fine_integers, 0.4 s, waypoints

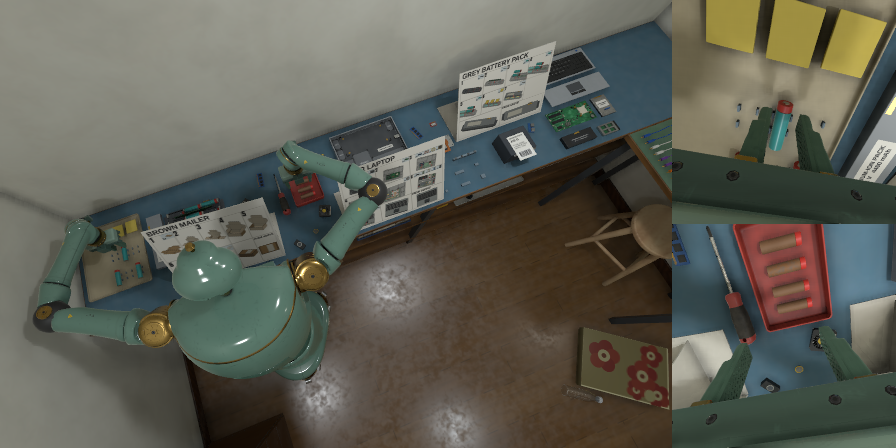R 465 -304 162, 0 0 -100, 0 -100 0, 73. L 508 454 46, 0 0 -100, 1 -100 0, 28. Base. Camera -105 -274 1354, 29 -8 -95, -34 -94 -2
46492,-30377,16158,-31416,15,-3,7302,50830,45376,4636,-31381,-131,8,2752,0,0,0

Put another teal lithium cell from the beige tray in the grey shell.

46494,-30381,16153,-31416,15,-2,7302,51025,45360,2339,-31384,-119,-12,2845,-2,-13,0
